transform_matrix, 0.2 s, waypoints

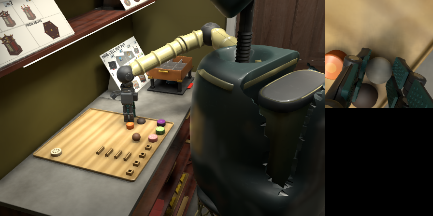R 686 2 36, 0 0 -100, 68 -74 0, 34. Base. Camera -477 794 828, 66 -58 -47, -67 -74 -3
matrix: 0.735 0.678 -0.005 0.686 0.678 -0.735 -0.004 0.002 -0.006 0.000 -1.000 0.036; gripper: 0.034
base: 0.000 0.000 0.000

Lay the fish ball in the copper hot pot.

matrix: 0.741 0.671 -0.005 0.691 0.671 -0.741 -0.003 -0.006 -0.006 -0.001 -1.000 0.052; gripper: 0.031
